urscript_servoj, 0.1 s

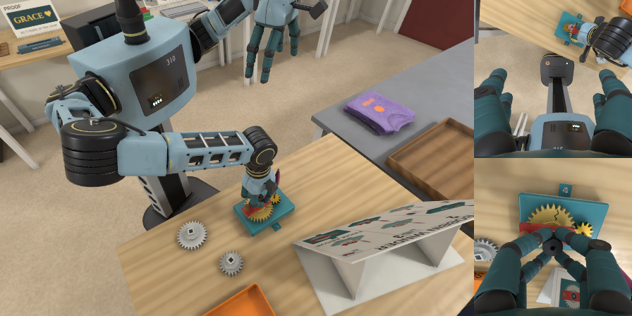R joints 109 22 -119 91 -71 65 166, 495 -65 919, 2 6 -100, 26 96 6, 2, tips 18 -8 131, 19 10 131, -19 10 131, -19 -10 131. L joints 129 14 -87 66 -58 115 -30, 440 57 1262, 0 0 -100, 0 -100 0, 112, tips 19 66 131, 19 -66 131, -19 -66 131, -19 66 131. Torso joints 679. Base. Camera 677 -405 1531, -39 53 -75, 82 57 -3
servoj([1.9059, 0.3828, -2.0808, 1.5872, -1.2372, 1.1382, 2.8985]) # right
rq_move(251) # right
set_thumb([0.018, -0.008, 0.131]) # right
set_index([0.019, 0.010, 0.131]) # right
set_middle([-0.019, 0.010, 0.131]) # right
set_ring([-0.019, -0.010, 0.131]) # right
servoj([2.2537, 0.2501, -1.5233, 1.1497, -1.0142, 2.0111, -0.5275]) # left
rq_move(0) # left
set_thumb([0.019, 0.066, 0.131]) # left
set_index([0.019, -0.066, 0.131]) # left
set_middle([-0.019, -0.066, 0.131]) # left
set_ring([-0.019, 0.066, 0.131]) # left
set_torso([0.679])
set_base([0.000, 0.000, 0.0000])

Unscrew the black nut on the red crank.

rq_move(255) # right
set_thumb([0.018, -0.004, 0.131]) # right
set_index([0.019, 0.005, 0.131]) # right
set_middle([-0.019, 0.005, 0.131]) # right
set_ring([-0.019, -0.006, 0.131]) # right
